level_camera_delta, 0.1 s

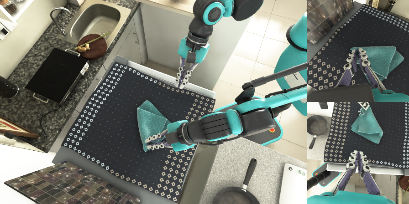R 62 629 318, -25 87 -43, -86 0 51, 3. L -48 680 111, -70 71 -4, -25 -19 95, 7. Camera 2041, -6 93 36, 100 6 0

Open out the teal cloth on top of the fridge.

R492511444500499500504 L500500499494518501499
